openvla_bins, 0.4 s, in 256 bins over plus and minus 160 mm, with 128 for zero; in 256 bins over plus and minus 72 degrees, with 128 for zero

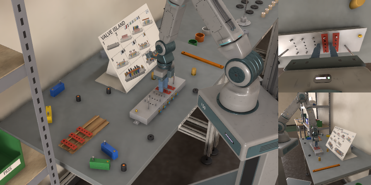R 113 -25 1808, 0 79 62, 55 -51 66, 29. Base. Camera 1148, 0 -79 -62

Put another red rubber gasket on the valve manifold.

76 143 91 128 129 129 83 128 128 128
